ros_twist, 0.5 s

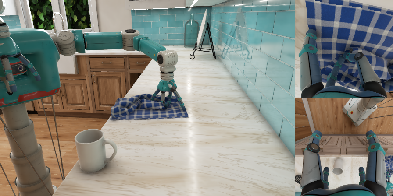R 418 0 233, 0 0 -100, 0 100 0, 126, tips 0 -73 123, 72 0 123, 0 72 123, -72 0 123. L 448 568 15, -1 -1 -100, 37 -93 0, 0, tips 0 8 122, 82 0 119, 0 -5 122, -83 0 118. Camera 1141 -23 401, -77 53 -36, 58 81 -3

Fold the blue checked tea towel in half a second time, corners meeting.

right_twist: {linear: {x: 0.000, y: 0.000, z: 0.000}, angular: {x: 0.00, y: 0.00, z: 0.00}}
right_gripper: {position: 0.126}
right_thumb: {thumb_x: 0.000, thumb_y: 0.000, thumb_z: 0.000}
right_index: {index_x: 0.000, index_y: 0.000, index_z: 0.000}
right_middle: {middle_x: 0.000, middle_y: 0.000, middle_z: 0.000}
right_ring: {ring_x: 0.000, ring_y: 0.000, ring_z: 0.000}
left_twist: {linear: {x: -0.008, y: 0.023, z: 0.060}, angular: {x: 0.00, y: 0.00, z: 0.00}}
left_gripper: {position: 0.000}
left_thumb: {thumb_x: 0.000, thumb_y: 0.018, thumb_z: 0.016}
left_index: {index_x: 0.012, index_y: 0.000, index_z: -0.009}
left_middle: {middle_x: 0.000, middle_y: -0.027, middle_z: 0.028}
left_ring: {ring_x: -0.016, ring_y: 0.000, ring_z: -0.011}
